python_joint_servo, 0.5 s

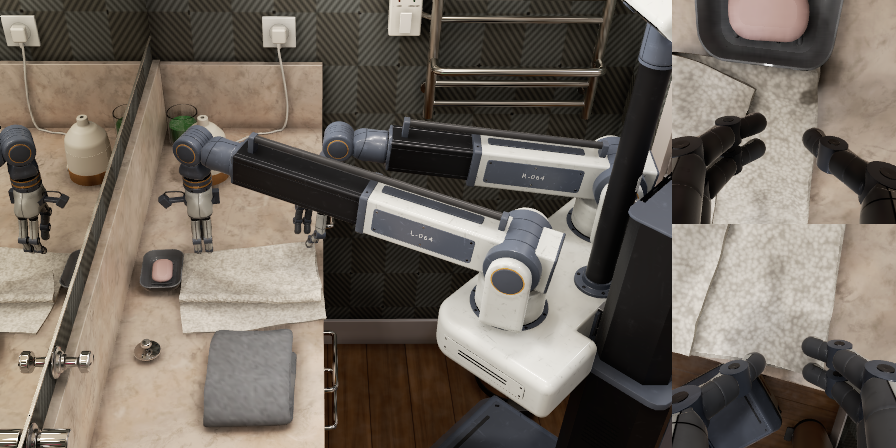R joints -40 95 147 4 -79 65, 521 252 77, 16 23 -96, 90 -43 4, 28, tips 0 -23 145, 12 22 147, -12 22 147. L joints 22 95 248 -1 -95 119, 664 424 75, -2 1 -100, 78 -62 -2, 28, tips 0 23 145, 12 -22 146, -12 -22 147. Torso joints 615. Camera -540 1280 1308, 53 -56 -63, -72 -70 1
right.servo_j([-0.703, 1.655, 0.147, 0.076, -1.381, 1.141])
right.gripper.move(0.028)
right.move_thumb(0.000, -0.023, 0.145)
right.move_index(0.012, 0.022, 0.147)
right.move_middle(-0.012, 0.022, 0.147)
left.servo_j([0.386, 1.655, 0.248, -0.017, -1.664, 2.083])
left.gripper.move(0.028)
left.move_thumb(0.000, 0.023, 0.145)
left.move_index(0.012, -0.022, 0.146)
left.move_middle(-0.012, -0.022, 0.147)
torso.move(0.615)

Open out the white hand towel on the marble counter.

right.servo_j([-0.698, 1.652, 0.155, 0.033, -1.415, 1.098])
left.servo_j([0.372, 1.650, 0.251, -0.022, -1.665, 2.108])
left.move_middle(-0.012, -0.021, 0.146)
